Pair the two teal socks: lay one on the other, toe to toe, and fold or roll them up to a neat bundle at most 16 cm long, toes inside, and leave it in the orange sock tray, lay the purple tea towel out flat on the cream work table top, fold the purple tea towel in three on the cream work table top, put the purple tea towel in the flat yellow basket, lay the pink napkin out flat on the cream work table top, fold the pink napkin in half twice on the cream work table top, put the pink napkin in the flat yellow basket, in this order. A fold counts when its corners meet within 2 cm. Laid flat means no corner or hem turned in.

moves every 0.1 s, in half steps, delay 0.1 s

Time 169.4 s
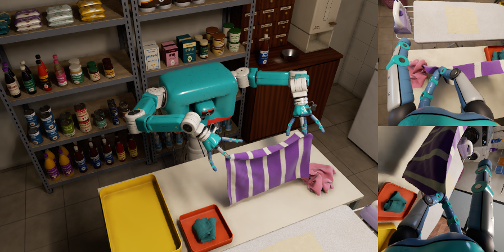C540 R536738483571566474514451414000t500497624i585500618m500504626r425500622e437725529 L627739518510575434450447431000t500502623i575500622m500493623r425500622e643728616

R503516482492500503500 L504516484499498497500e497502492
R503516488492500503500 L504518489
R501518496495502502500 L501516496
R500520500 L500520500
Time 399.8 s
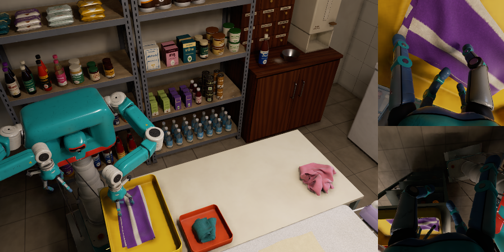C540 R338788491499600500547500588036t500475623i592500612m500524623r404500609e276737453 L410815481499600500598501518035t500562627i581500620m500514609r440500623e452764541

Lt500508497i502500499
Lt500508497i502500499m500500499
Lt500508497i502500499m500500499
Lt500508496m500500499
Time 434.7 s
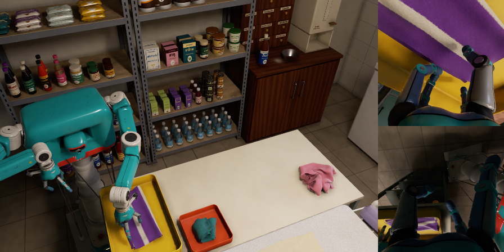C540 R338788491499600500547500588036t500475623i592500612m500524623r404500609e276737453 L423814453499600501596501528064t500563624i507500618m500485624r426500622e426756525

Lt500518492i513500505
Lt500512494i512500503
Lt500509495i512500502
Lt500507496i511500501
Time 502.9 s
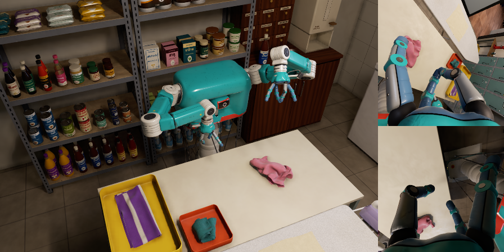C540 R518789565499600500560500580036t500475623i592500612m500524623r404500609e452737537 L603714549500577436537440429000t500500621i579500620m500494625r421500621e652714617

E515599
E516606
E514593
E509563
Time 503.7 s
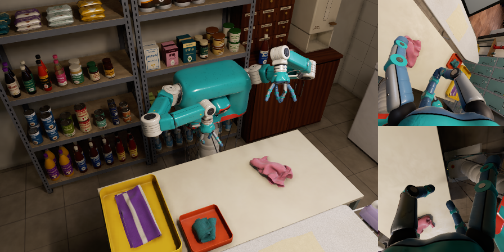C540 R518789565499600500560500580036t500475623i592500612m500524623r404500609e452737537 L603714549500577436537440429000t500500621i579500620m500494625r421500621e652714617

hold
hold
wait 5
L500500503
L500518503504500498500t500495496i502500499m500516489r498500499
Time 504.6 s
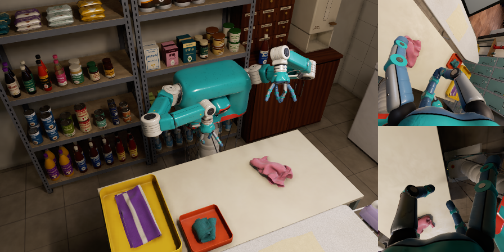C540 R518789565499600500560500580036t500475623i592500612m500524623r404500609e452737537 L603714549500577436537440429000t500500621i579500620m500494625r421500621e652714617

L499538504510500500500t500508500i508500495m500501495r491500494
L501562506517500500500t500516501i515500491m500486498r486500491
L504582508520500500500t500519501i514500491m500481499r485500489
L503592510522500501500t500517502i510500493m500483501
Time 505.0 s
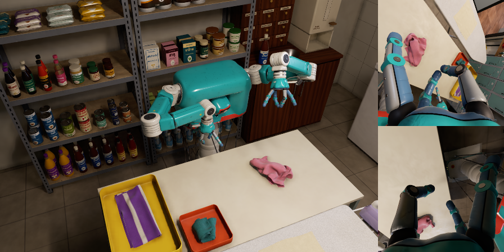C540 R518789565499600500560500580036t500475623i592500612m500524623r404500609e452737537 L603728550501583445536449422016t500515622i592500612m500485622r409500613e654720616

L503594510524500501500
L501596508524500501500
L500594507524500501500i502500498
L501594508524502501500
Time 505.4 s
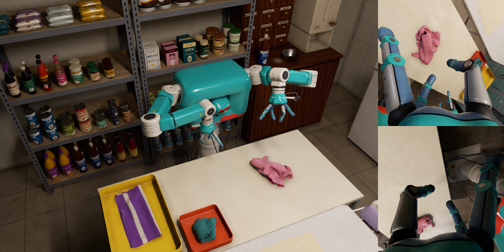C540 R518789565499600500560500580036t500475623i592500612m500524623r404500609e452737537 L604747552500591459537461415035t500524623i595500610m500476623r404500608e656727615

L502594511524502501500
L503594512523500499500
L505594511523500499500
L506594509524500501500
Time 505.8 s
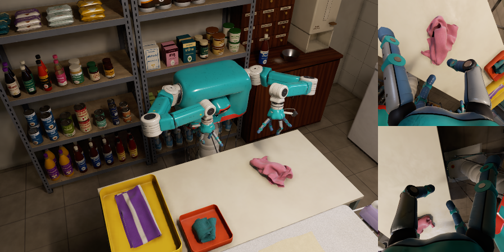C540 R518789565499600500560500580036t500475623i592500612m500524623r404500609e452737537 L605771555500598478536479409035t500525623i595500610m500475623r404500608e657739612

L504592508524500501500
L504588508522500501500
L502580507520500500500
L504562505516500499500
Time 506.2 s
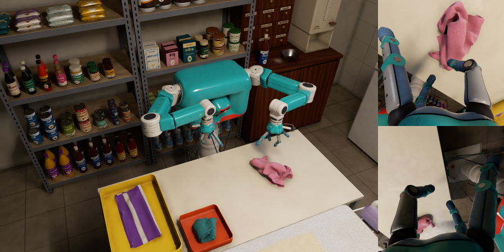C540 R518789565499600500560500580036t500475623i592500612m500524623r404500609e452737537 L606791556500600495536496407035t500525623i595500610m500475623r404500608e656749610

L502544504510500500500
L500520503
hold
L499496502500500500500
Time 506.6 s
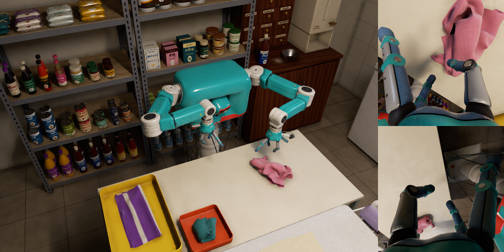C540 R518789565499600500560500580036t500475623i592500612m500524623r404500609e452737537 L606798557500600500536500407035t500525623i595500610m500475623r404500608e656752610

hold
Lt500496500m500504500
L502496501500506500500t500496499i501500499m500504499r500500501
L503496500498514499500t500492497i499500500m500510496r502500502
L506498499500524497500t500498500i502500498m500502500r500500501
L507500498500530497500t500495498i501500499m500507498r501500501
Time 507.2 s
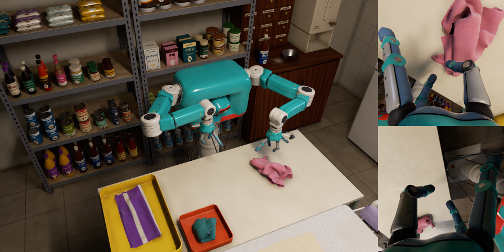C540 R518789565499600500560500580036t500475623i592500612m500524623r404500609e452737537 L607798557500600500529500404023t500519622i593500612m500482621r405500610e656752610

L507502498498534499500t500502501i504500497m500498502r498500498
L508506496498534499500t500502501i502500498
L506506495498534496500i503500497
L505506494498534496500m500498501
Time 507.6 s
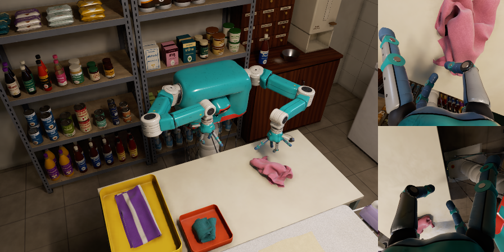C540 R518789565499600500560500580036t500475623i592500612m500524623r404500609e452737537 L608799556501600499508499400023t500519622i594500610m500482622r404500609e656752610

L505506496498534499500
L507510498498534499500
L507510498498534496500
L505512496498534496500
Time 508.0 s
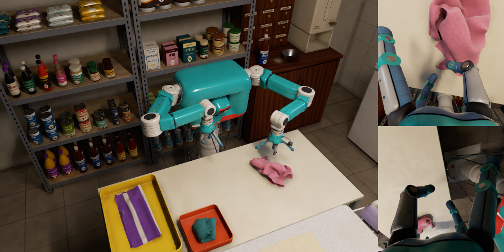C540 R518789565499600500560500580036t500475623i592500612m500524623r404500609e452737537 L610801554503600497482498402026t500520623i596500609m500480623r405500610e656753610

L502512497498534499500
L502514497498534499500
L504514495500534497500
L504514495500534497500
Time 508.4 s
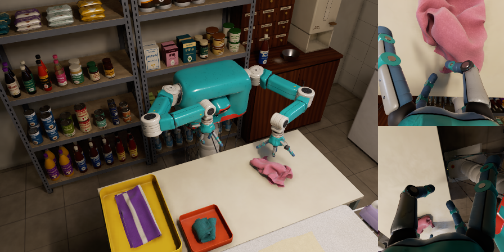C540 R518789565499600500560500580036t500475623i592500612m500524623r404500609e452737537 L611805553504600495457497410026t500520623i596500609m500480623r405500610e656754611

L504512495498534499500
L505512496497536498500
L502514497497534498500
L500516497500532497500
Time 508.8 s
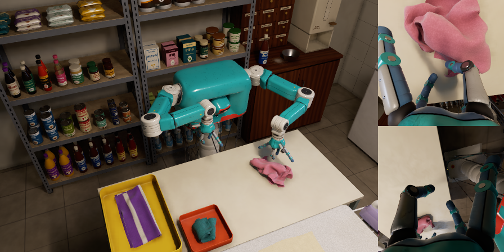C540 R518789565499600500560500580036t500475623i592500612m500524623r404500609e452737537 L612809552504600493435497424026t500520623i596500609m500480623r405500610e656756611

L501516496500530497500
L504518495500528497500
L502520497500526497500
L501518496500524497500
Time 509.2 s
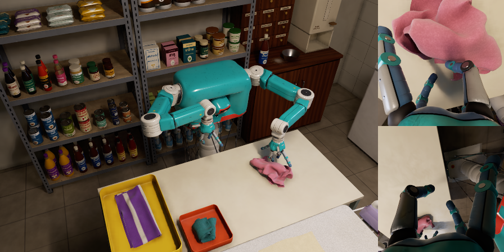C540 R518789565499600500560500580036t500475623i592500612m500524623r404500609e452737537 L613813550504600492419499441026t500520623i596500609m500480623r405500610e656757611

L501514496500518497500
L500508497498512499500
hold
L500498503500502500500
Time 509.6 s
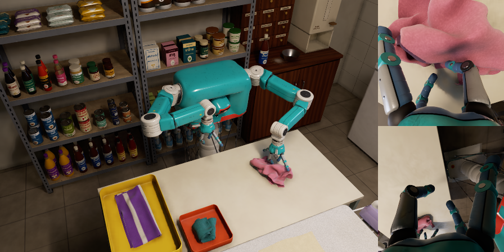C540 R518789565499600500560500580036t500475623i592500612m500524623r404500609e452737537 L613817549505599491411500454026t500520623i596500609m500480623r405500610e656759611

L500496503
hold
L499496502
L499500502
L500506503
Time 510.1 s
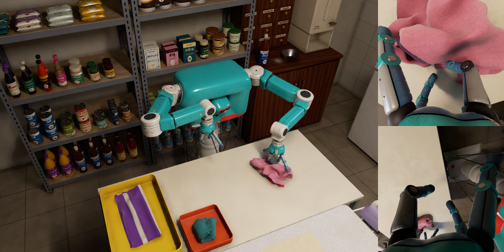C540 R518789565499600500560500580036t500475623i592500612m500524623r404500609e452737537 L613817549505599491411500454026t500520623i596500609m500480623r405500610e656759611

L500512503
L500514503
L500514503
L502514501
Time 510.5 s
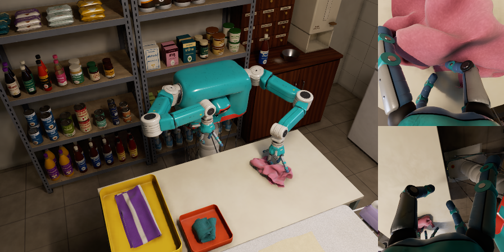C540 R518789565499600500560500580036t500475623i592500612m500524623r404500609e452737537 L613820550505600491411500454026t500520623i596500609m500480623r405500610e656761611

L502512501
L500508503
hold
hold
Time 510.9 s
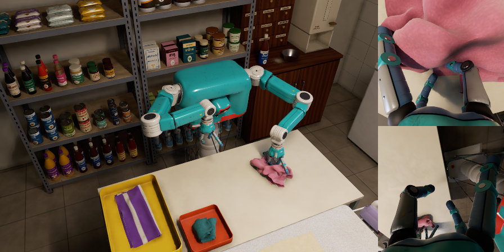C540 R518789565499600500560500580036t500475623i592500612m500524623r404500609e452737537 L613823550505599491411500454026t500520623i596500608m500480623r405500610e655762611

hold
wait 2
Lt500496500m500504500
hold
Lt500495500m500504500
